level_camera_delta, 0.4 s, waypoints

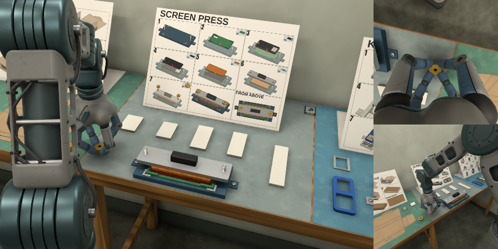R -217 623 733, 0 100 0, -65 0 76, 23, tips 0 -22 155, 21 0 155, 0 20 155, -21 0 155. Camera 647, 1 60 80, 100 -2 0

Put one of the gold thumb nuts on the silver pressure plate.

R517445493500449500485t500506497i488500494m500488494r512500494
